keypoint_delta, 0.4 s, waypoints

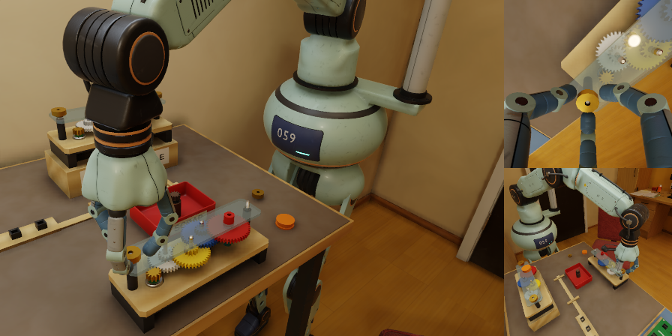R -122 347 394, 0 100 1, 87 1 -50, 30, tips 0 -23 146, 20 12 147, -20 12 146. Base. Camera 452, 5 48 88, 100 -10 0

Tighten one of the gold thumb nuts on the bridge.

R500500500499501467502500532t500500499i500500499m501500500 B500500500
